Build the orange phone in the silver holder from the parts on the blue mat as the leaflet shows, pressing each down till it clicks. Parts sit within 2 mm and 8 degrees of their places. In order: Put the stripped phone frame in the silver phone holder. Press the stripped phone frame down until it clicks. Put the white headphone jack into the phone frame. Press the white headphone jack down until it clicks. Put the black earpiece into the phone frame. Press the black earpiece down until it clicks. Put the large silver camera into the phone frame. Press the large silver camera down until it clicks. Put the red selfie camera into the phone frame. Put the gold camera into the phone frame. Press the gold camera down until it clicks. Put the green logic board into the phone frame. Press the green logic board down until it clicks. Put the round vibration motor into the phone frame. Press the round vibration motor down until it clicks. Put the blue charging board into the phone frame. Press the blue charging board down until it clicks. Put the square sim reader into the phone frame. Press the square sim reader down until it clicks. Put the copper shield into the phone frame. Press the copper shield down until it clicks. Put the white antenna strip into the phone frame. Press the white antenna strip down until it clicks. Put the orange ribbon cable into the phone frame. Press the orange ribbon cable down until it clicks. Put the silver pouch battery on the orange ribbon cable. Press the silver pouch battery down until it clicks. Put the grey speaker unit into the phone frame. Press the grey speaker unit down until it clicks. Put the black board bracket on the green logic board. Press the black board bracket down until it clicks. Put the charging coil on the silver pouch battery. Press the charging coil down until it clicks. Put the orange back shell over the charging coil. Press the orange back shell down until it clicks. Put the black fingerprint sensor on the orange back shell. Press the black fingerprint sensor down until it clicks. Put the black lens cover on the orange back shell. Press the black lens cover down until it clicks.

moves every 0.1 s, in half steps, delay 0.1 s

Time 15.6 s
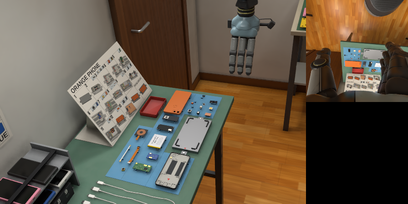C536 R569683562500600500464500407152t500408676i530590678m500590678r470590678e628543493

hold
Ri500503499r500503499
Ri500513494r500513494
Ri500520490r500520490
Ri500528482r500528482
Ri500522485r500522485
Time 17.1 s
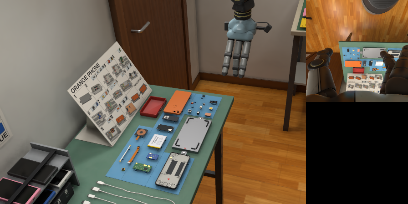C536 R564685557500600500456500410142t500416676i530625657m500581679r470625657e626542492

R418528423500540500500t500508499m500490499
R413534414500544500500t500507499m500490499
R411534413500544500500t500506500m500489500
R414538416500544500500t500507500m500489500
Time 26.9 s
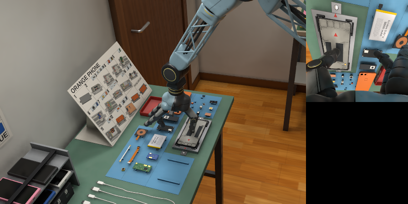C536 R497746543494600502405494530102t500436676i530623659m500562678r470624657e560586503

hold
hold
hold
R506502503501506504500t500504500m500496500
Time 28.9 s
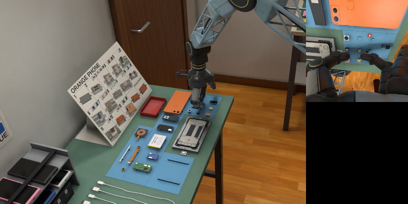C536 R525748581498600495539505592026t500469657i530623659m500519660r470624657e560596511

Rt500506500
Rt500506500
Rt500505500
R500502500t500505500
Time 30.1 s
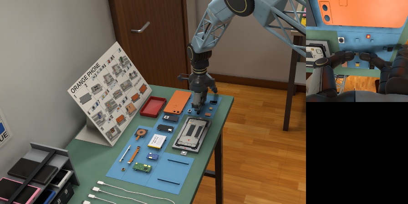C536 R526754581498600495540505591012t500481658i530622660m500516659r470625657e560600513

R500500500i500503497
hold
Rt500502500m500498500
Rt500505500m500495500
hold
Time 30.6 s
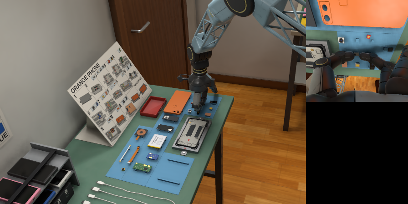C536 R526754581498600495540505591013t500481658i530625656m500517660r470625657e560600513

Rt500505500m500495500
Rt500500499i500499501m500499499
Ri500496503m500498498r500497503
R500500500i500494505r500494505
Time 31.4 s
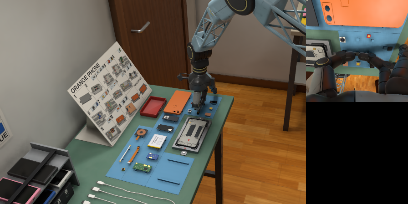C536 R525752581498600495540505591007t500483658i530619662m500513660r470619662e560598512

R462468423504498499500
R452478400503500497500
R446488392504500496500
R446494392
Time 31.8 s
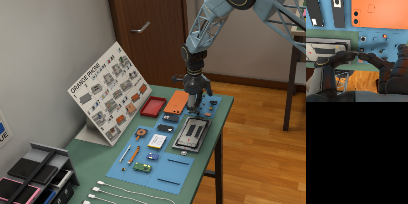C536 R518745566498600497540503592007t500483658i530616663m500513660r470616664e556589500

R451500390503498497500
R452502395504498499500
R453504396503500497500
R453508402503500497500
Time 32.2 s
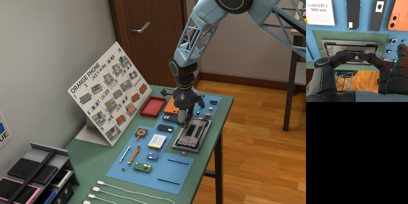C536 R507745542500600501539499592007t500483658i530616663m500513660r470616664e548584483

R461520422
R474528445501498499500
R488524473
R496518490500500500500
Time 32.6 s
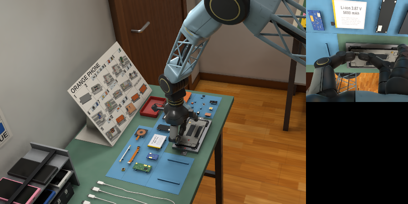C536 R499748525501600503539497592007t500483658i530616663m500513660r470616664e541585471

R499510496
R500506497
hold
hold
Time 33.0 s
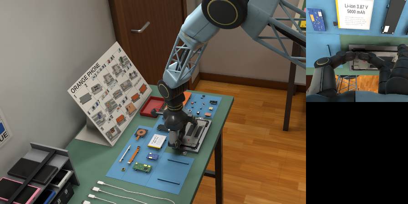C536 R498751523501600503539497592007t500483658i530616663m500513660r470616664e539587470

hold
R501500501
hold
R500498503
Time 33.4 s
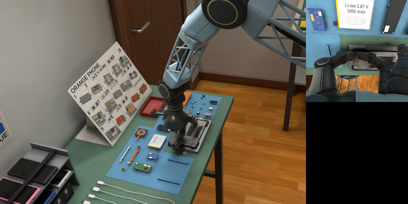C536 R498751523501600503539497592006t500483658i530616663m500513660r470616664e539587470

hold
hold
hold
Rt500501500m500499499
Rt500500499m500499500
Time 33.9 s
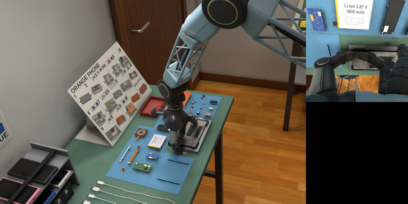C536 R498751524501600503539497592006t500483658i530616663m500513660r470616664e540587471

Rt500499500m500501500
hold
Rt500498500m500502500
Ri500502498m500503500r500502498
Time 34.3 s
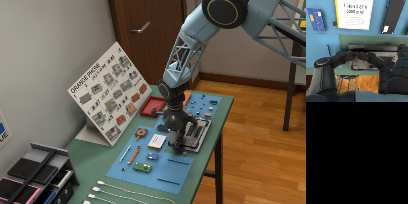C536 R498751524501600503539497592007t500483658i530616663m500513660r470616664e540587471

Rt500499500i500505496r500505496
Ri500507495r500507495
R500496500r500506495
R500490500503500500500i500504497r500504497
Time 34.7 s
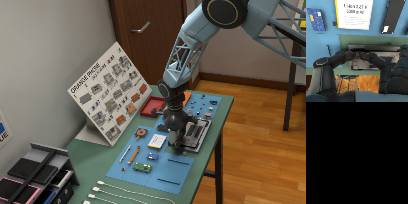C536 R498751524501600503539497592011t500482658i530622659m500516661r470622659e540587471

R504490507504500499500r500502498
R512496522506500497500
R513506526
R506512516r500503497
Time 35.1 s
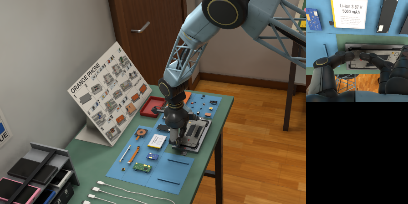C536 R500750527502600506539494592012t500481658i530624657m500516661r470622659e539586469

R501510504
hold
hold
R503492506t500499501
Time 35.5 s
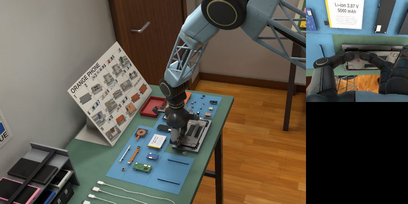C536 R500751528502600506539494592011t500482657i530624657m500516661r470622659e539588470

R507478513
R518472535497496500500
R532472561494494503500
R546482591493492504500
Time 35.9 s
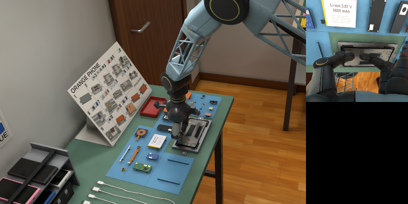C536 R503746533502600505537495593012t500481658i530624657m500516661r470622659e541585472

R556490611491492502500
R555496618491492502500
R553502617491492502500
R547510598491492502500
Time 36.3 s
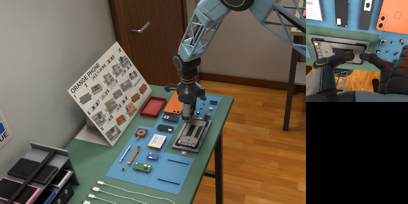C536 R514745557500600499531501595012t500481658i530624657m500517661r470623659e552586492

R537516578494494503500
R524524549497496503500
R513524526
R507516510
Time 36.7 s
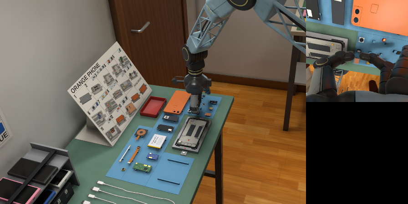C536 R521749571499600495527506596012t500481658i530624657m500517661r470623659e559592507

hold
R500500500500500500500
hold
hold
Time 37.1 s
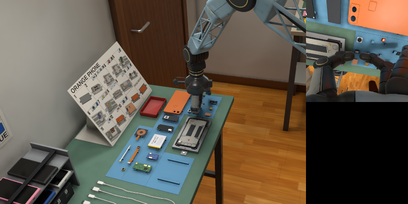C536 R522750572498600495527506596012t500481658i530624657m500517661r470623659e559594508

R499508501
R499514501
R500516500
R500512500
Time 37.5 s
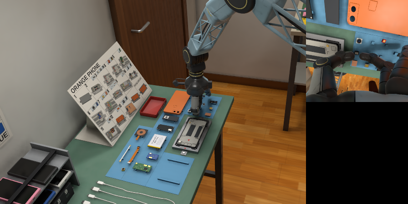C536 R521752573499600495527506596012t500481658i530624657m500517661r470623659e559596509

R500508500
R500506500
R501502499
hold
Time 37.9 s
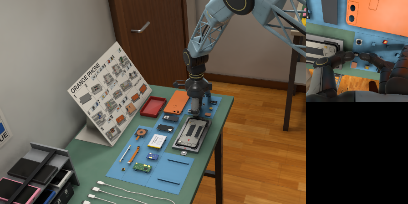C536 R521754573499600495527506596012t500481658i530624657m500517661r470623659e558597510

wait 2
Rt500502500m500498500r500502498
Rt500505500m500494500
hold
Rt500505500m500494500
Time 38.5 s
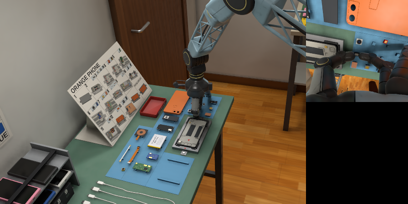C536 R521754572498600495527505596007t500483658i530624657m500514661r470622660e558597510

Rt500500499m500498498
Ri500496503m500497497r500501499
Rt500500498i500495504r500499500
R499490499i500494505r500499501
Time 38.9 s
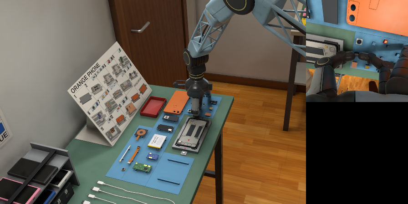C536 R521754572499600495527505596007t500483658i530622659m500513660r470621661e558597510

R496478490i500495504m500498499
R488468470503502500500
R481464447504504499500
R471468415504506499500
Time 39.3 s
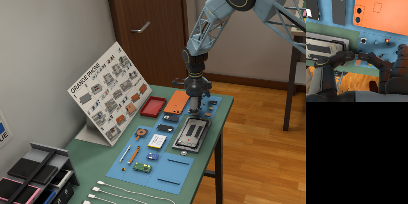C536 R520749568498600496528504596007t500483658i530617663m500513660r470620661e558593507

R463478392504508499500
R459488382504508496500
R458496381504508496500
R464504381504508496500
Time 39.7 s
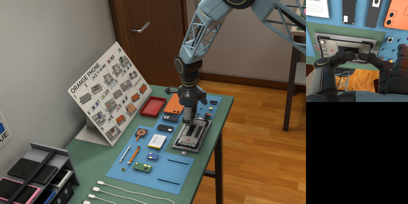C536 R512745545499600500533501594007t500483658i530616664m500513660r470620661e552584490

R469510387506508497500
R475520411
R482528443501504499500
R490526474
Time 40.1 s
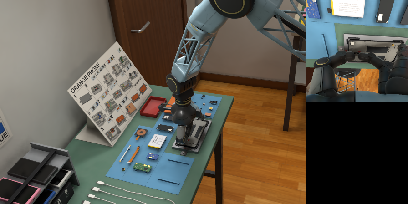C536 R505748524501600503538497592007t500483658i530616664m500513660r470620661e544581472

R496518490
R499510499
R500506500
hold
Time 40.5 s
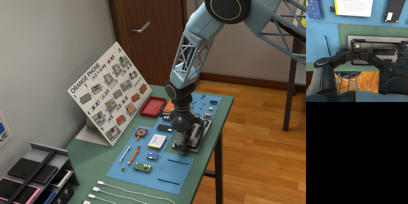C536 R504751521501600503539497592007t500483658i530616664m500513660r470620661e541584471

hold
hold
Rm500499500
Rt500500501m500499500
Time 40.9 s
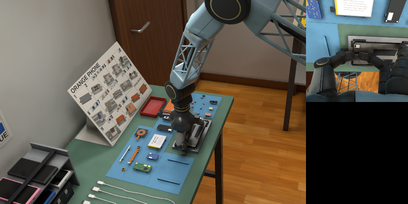C536 R504752521501600503539497592007t500483658i530616664m500513660r470620661e541584471

Rt500499500m500501500
hold
Rt500498500m500502500
Rt500499500i500504497m500503500r500502498
Ri500506495r500503497
Ri500506495r500504497
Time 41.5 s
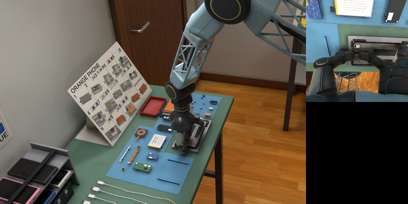C536 R504752521501600503539497592010t500481658i530617663m500515660r470620661e541584471

R500496500501500499500i500505496r500505496
R500490500
R502490509504500499500
R510496523504500499500
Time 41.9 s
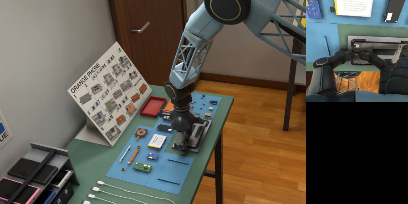C536 R504751521502600504539496592011t500481658i530624657m500516660r470624658e541584470

R512504525504500499500r500502498
R506510516
R500510503
R500506500i500500499
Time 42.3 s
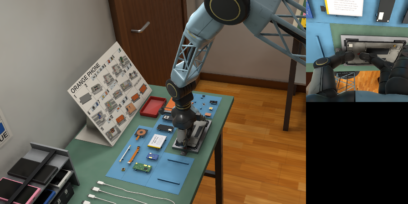C536 R506751526502600506539493592011t500482658i530624657m500516660r470623659e541585470

Rt500500501
Ri500501499
hold
R500498503t500498502m500501500
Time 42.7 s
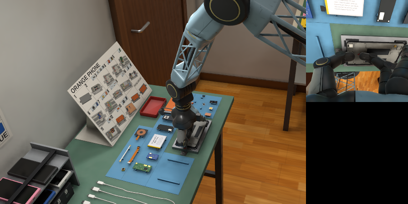C536 R506751525502600506539493592011t500482657i530624657m500516660r470623659e541585470

R501486507t500497502
R502476523
R507470546500500503500t500499500
R507476570
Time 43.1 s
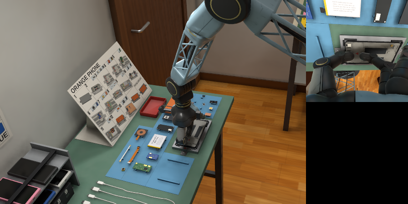C536 R506749528502600507539493592013t500480659i530625657m500517660r470623659e542583470

R509484590500500503500r500503497
R512492598501500504500
R516496603501500504500
R517498604501500504500
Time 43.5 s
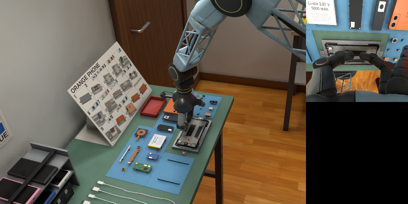C536 R508745545500600507539494592014t500480658i530625657m500517660r470623659e546584481

R513500602501500504500
R510504594501500504500
R510512578501500504500
R506522557
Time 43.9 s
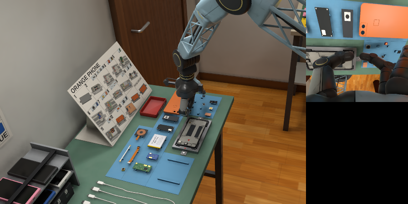C536 R511745567497600507539495592014t500480658i530625657m500517660r470622659e551590495

R504526534
R502522514501500501500
hold
hold
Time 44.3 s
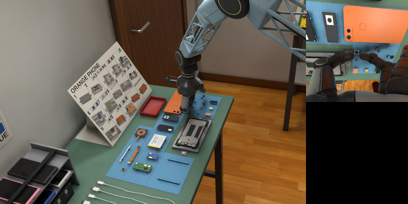C536 R512750576496600507539495592014t500480658i530625657m500517660r470622659e552596502

R500498500
R500500500
R500504500
R500512500
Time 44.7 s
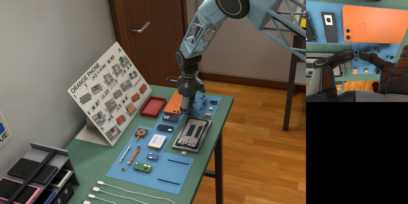C536 R512750576496600508539495592014t500480658i530625657m500517660r470622659e552596502

R500514500
R500512500
R500508500
R500506500
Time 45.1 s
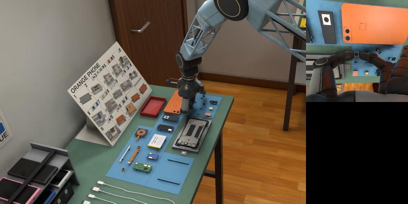C536 R512753576496600508539495592014t500480658i530625657m500517660r470622659e552598503

R500504500
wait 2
Rt500502500m500498500r500502498
Rt500505500m500495500
Rt500505500m500495500
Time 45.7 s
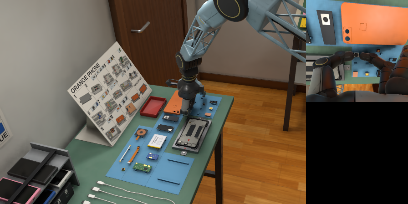C536 R512753576496600508539495592013t500480658i530625657m500517660r470622659e552598503

Rt500505500m500495500
Rt500500499m500499499
Ri500497503m500497498r500502499
Rt500500498i500494505r500500499
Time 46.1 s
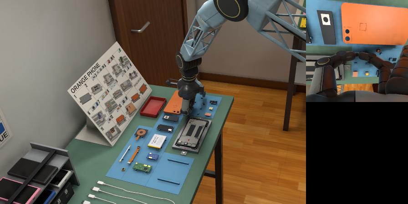C536 R512753576496600508539495592007t500484659i530625657m500514661r470621660e552598503

R500492497t500502499m500496498r500499501
R500480492i500497503m500497499r500496503
R500466476499498501500i500496503r500495504
R498460453r500497503
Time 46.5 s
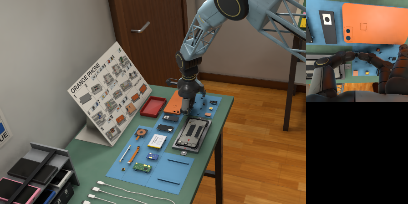C536 R512752576496600508539495592007t500483658i530619661m500513660r470621660e552597502

R499470425i500498502r500497502
R498482404i500499501
R498492395
R500496397499502499500i500501499
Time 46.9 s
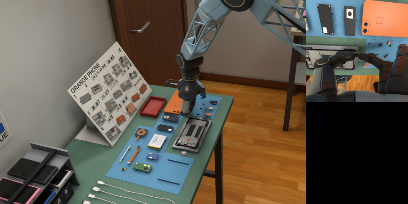C536 R512745560495600507538495592007t500483658i530617663m500514661r470616664e552586493

R500500394497502500500
R498502395i500500499
R500506397
R500510402i500498501
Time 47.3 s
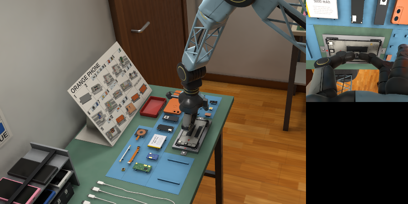C536 R512745538494600507539496592007t500483658i530617663m500514661r470615664e551579482

R500516421
R499520443
R500522470497500500500
R499518487
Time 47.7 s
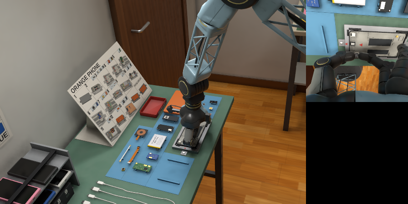C536 R512748520495600507539496592007t500483658i530616664m500514661r470615664e548577474

R500510497
R500506500
hold
hold
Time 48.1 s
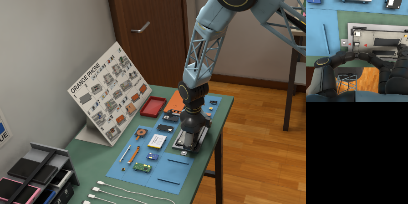C536 R511751518495600506539497592007t500483658i530615664m500513661r470615664e547578474

hold
Rt500501499m500498499
Rt500500499m500499500
Rt500499500m500501500
Rt500499500
Rt500498500m500502500
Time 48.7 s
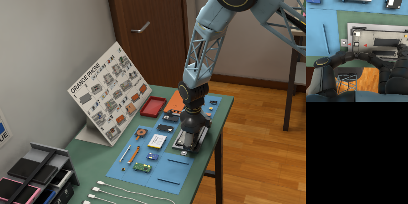C536 R511751519495600505539497592008t500482658i530615664m500513660r470615664e547578475

Rm500502500
Rt500498500m500502500
Rt500499500i500502499m500502500r500502498
R500496500t500501500i500505496r500506496
